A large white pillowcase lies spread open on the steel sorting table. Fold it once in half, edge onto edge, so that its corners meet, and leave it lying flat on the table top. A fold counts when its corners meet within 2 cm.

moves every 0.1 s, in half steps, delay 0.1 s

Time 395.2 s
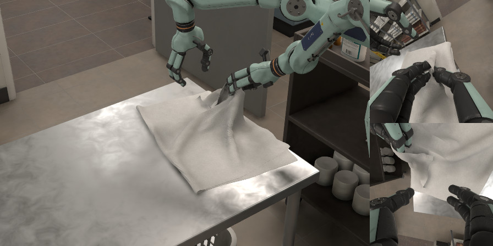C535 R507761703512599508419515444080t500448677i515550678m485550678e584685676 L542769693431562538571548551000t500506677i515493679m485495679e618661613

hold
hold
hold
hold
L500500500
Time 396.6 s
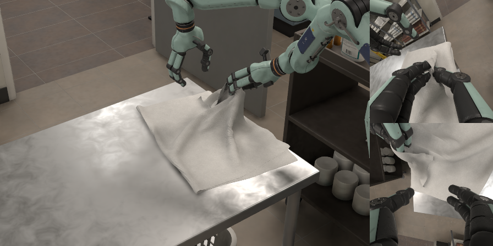C535 R507761703512599508419515444080t500448677i515550678m485550678e584685676 L542769693431562538571548551000t500506677i515493679m485495679e605663606

Le458514476
Le458516476
Le458518476
R500498500500502500500 Le467518482
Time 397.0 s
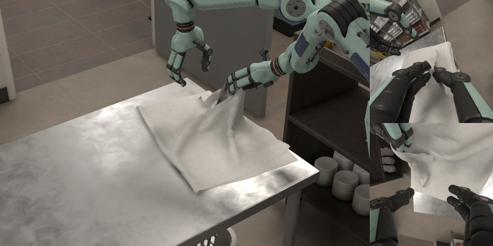C535 R507761703512599508419515444080t500448677i515550678m485550678e584685676 L542769693431562538571548551000t500506677i515493679m485495679e596666601

R500498497503508500500 L500500500499502501500
R503498494504514502500 L500502500497502506500
R505498490504522502500 L500502500495500507500
R503496489507528502500 L503502500494500508500
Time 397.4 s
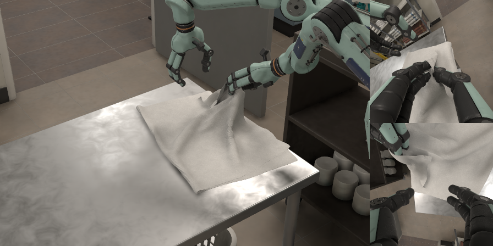C535 R507761702513599509413515453080t500448677i515550678m485550678e585684675 L542769693430561537570551549000t500506677i515494679m485495679e595667601

R502496487507532502500 L501498501494500508500
R502496485507534502500 L500500500493500510500
R502496485507536502500 L500500500494500511500
R502496485508536503500 L503500500494500511500
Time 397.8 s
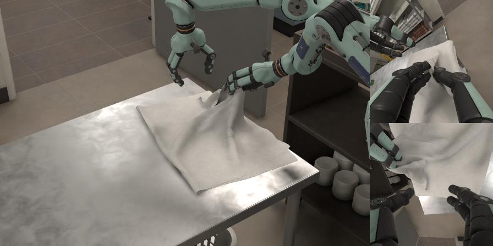C535 R508760700514598511404516476080t500448677i515550678m485550678e584683672 L542769693426557534567558547000t500506677i515494679m485495679e598668604

R502496485508536503500 L503500500493498510500
R506494486507536502500 L501500499493498510500
R506496486506536503500 L500500500493500510500
R509498486507534505500 L500500500493500510500
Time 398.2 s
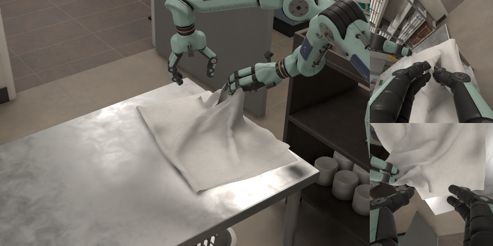C535 R509759697515598512401515504080t500448677i515550678m485550678e584681669 L542769693422554531562565544000t500506677i515494679m485495679e601669608

R510500488508534503500 L501500499493500510500
R513500488507536502500 L503500500494500508500
R516504488507536502500 L500500500495500507500
R519506491507536502500 L500502500495500507500
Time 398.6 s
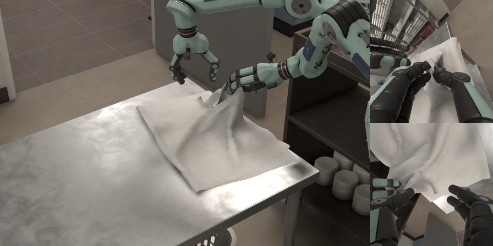C535 R511760694516598514405512530080t500448677i515550678m485550678e586677666 L542769693419550529558571541000t500506677i515494679m485495679e603671611

R517504489507536502500 L503500500495500507500
R516504491508536503500 L504500502495500507500
R517506489508534503500 L501500501495500507500
R517506489507532502500 L500500500495500507500e501508507
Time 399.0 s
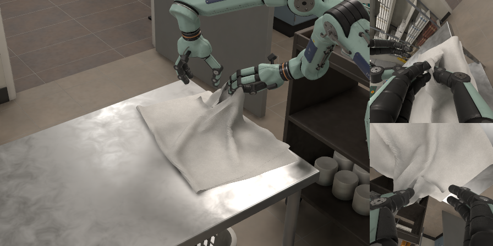C535 R515761692518597515416507554080t500448677i515550678m485550678e587673663 L543769693416547527554575538000t500506677i515494679m485495679e605672613

R517504489504532502500 L500500500495500507500e493512504
R513504491504528502500 L500502500494500505500e490512501
R512504492504520502500 L500502500496500504500e489512500
R509502495504514502500 Le490508498
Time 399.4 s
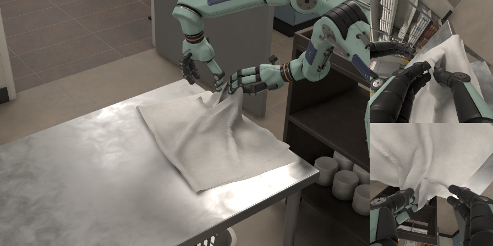C535 R518762690520597514429504570080t500448677i515550678m485550678e588671661 L542769693414545526551578536000t500506677i515494679m485495679e603674613

R504500496
hold
hold
hold
R503508500
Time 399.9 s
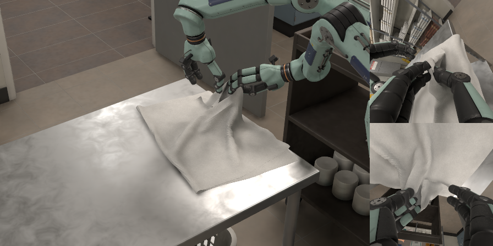C535 R519762690520597515431503573080t500448677i515550678m485550678e588670660 L542769693414544526551578535000t500506677i515494679m485495679e602675613

R506516500
R508526500
R508530500
R509534497499500499500
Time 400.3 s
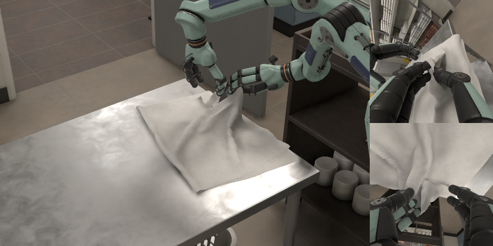C535 R520767690520597515431503572080t500448677i515550678m485550678e588671660 L542769693414545526551578535000t500506677i515494679m485495679e602675613

R507534496
R507534499
R510532502
R510528505
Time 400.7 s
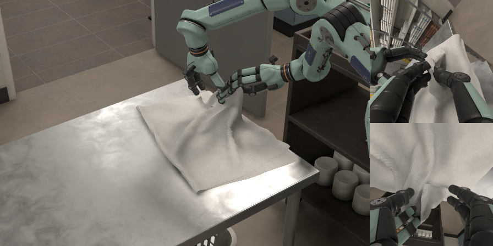C535 R522774689521597514431504572080t500448677i515550678m485550678e587672660 L542769693414545526551578535000t500506677i515494679m485495679e602675613

R508524506
R505522506
R504522504
R504518504
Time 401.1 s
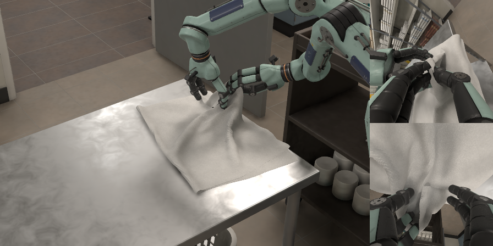C535 R523779691521597514431504572080t500448677i515550678m485550678e586674661 L542769693414545526551578535000t500506677i515494679m485495679e602675613

R503514503
hold
hold
hold
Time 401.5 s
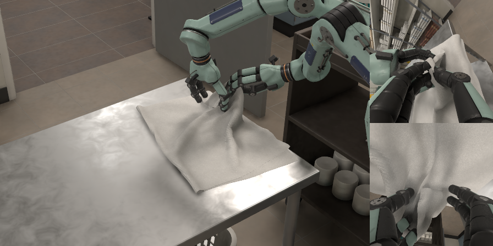C535 R523781691521597514431504572080t500448677i515550678m485550678e586674661 L542769693414544526551578535000t500506677i515494679m485495679e602675613

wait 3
R500496503
R501490507
R501486510501502501500
R500486511
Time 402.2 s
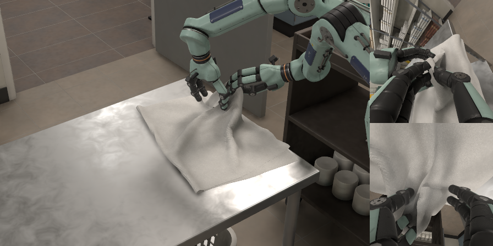C535 R524780692521597514431504573080t500448677i515550678m485550678e586674662 L542769693414545526551578535000t500506677i515494679m485495679e602675613

R495490513
R492496515
R492500515
R492498515
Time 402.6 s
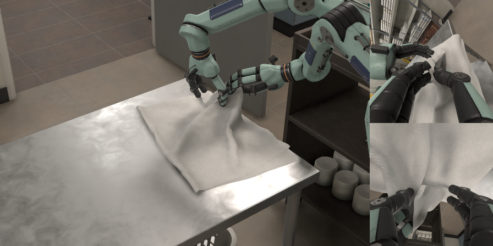C535 R522778695520597514432503573080t500448677i515550678m485550678e586674663 L542770693414545526551578535000t500506677i515494679m485495679e602675613

R491498514
R490498515
R490496512
R487494509
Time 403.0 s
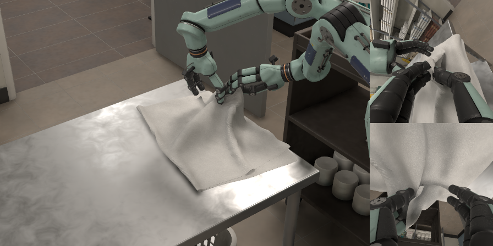C535 R520778698520597514432503573080t500448677i515550678m485550678e585677665 L542770693414545526551578535000t500506677i515494679m485495679e602675613

R487490507
R488488505
R490488504
R491492503
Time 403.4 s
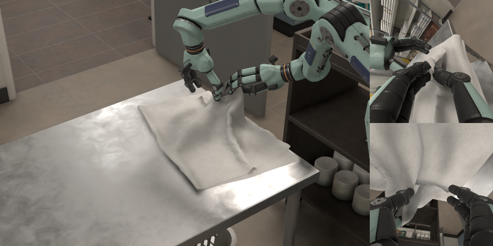C535 R518776700520597514432503573080t500448677i515550678m485550678e584679666 L542769693414544526551578535000t500506677i515494679m485495679e602675613

hold
hold
R500498500
hold
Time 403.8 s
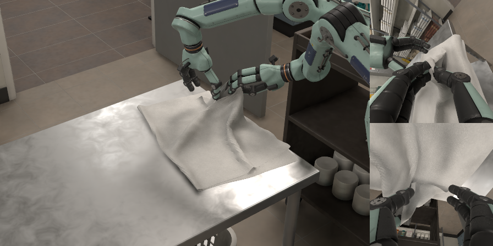C535 R517775700520597514432503573080t500448677i515550678m485550678e584680666 L542769693414544526551578535000t500506677i515494679m485495679e602675613

hold
hold
R499494499
R497486497
R494476497
